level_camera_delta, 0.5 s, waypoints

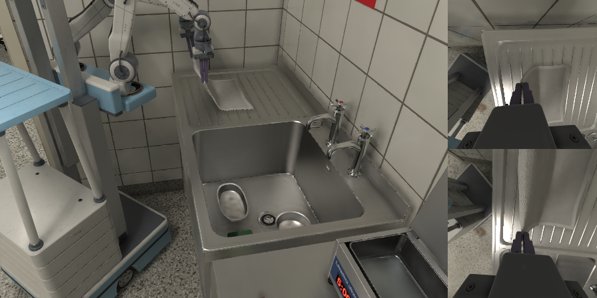R -79 636 1367, 1 100 0, 97 -1 23, 4. L -147 639 1653, 13 99 3, 96 -14 22, 4. Camera 1690, 0 59 81, 100 -1 0

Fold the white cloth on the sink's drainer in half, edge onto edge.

R536510511500502501496 L543510514506505476496
